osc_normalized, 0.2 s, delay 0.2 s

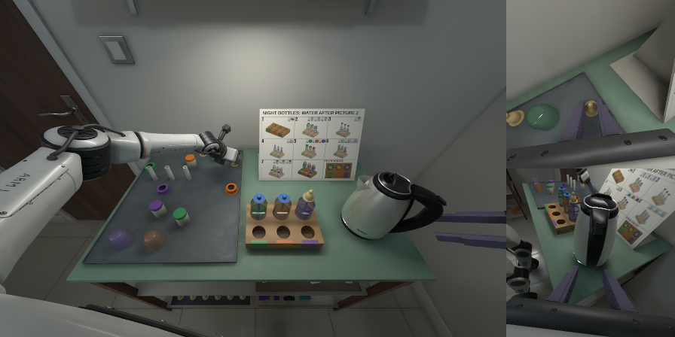R 470 -437 129, 28 67 -68, 92 -38 0, 55. L 722 228 31, 60 -12 -79, -19 -98 0, 25. Base. Head 12 44. Camera 150 17 560, 70 15 -69, 21 -98 0

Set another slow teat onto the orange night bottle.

[0.000, 0.000, 0.000, 0.000, 0.000, 0.000, 0.14, -0.099, -0.096, 0.144, -0.001, -0.002, -0.015, 0.64, 0.000, 0.000, 0.000, 0.000, 0.000]
